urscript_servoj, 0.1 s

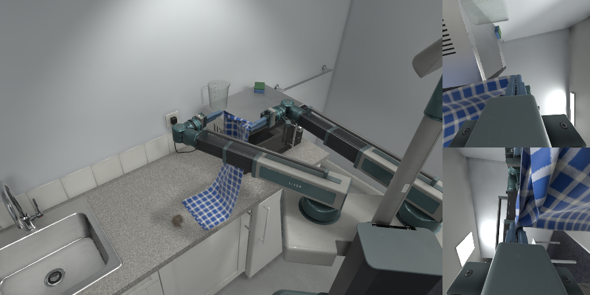R joints -41 138 140 88 -96 0, 388 439 1356, -73 68 -4, 3 -2 -100, 3. L joints 66 109 110 88 -103 -6, 488 596 1355, 80 -60 -4, -3 -10 99, 1. Torso joints 876. Camera -704 448 2107, 78 9 -62, 12 -99 0
servoj([-0.7160, 0.138, 0.140, 1.5349, -1.6757, -0.0070]) # right
rq_move(246) # right
servoj([1.1587, 0.109, 0.110, 1.5332, -1.8056, -0.1092]) # left
rq_move(252) # left
set_torso([0.876])

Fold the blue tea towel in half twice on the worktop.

servoj([-0.7159, 0.135, 0.137, 1.5373, -1.6931, -0.0088]) # right
rq_move(254) # right
servoj([1.1702, 0.105, 0.106, 1.5351, -1.8191, -0.0975]) # left
rq_move(255) # left
